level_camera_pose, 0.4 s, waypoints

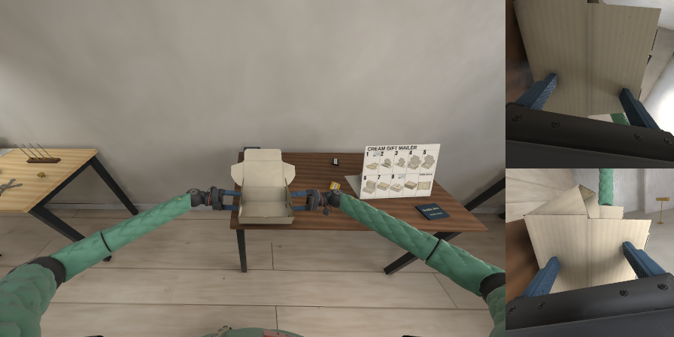R 193 667 504, -99 13 0, -13 -99 0, 99. L -74 667 507, 99 13 -1, 13 -99 0, 100. Base. Head 0 41. Camera 777, 0 67 75, 100 0 0
R548667376401513500487401500099 L481667377599513499513401500100 B500500500 E500500

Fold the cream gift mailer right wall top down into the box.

R546667376404529500471404500099 L484667377596529499529404500100
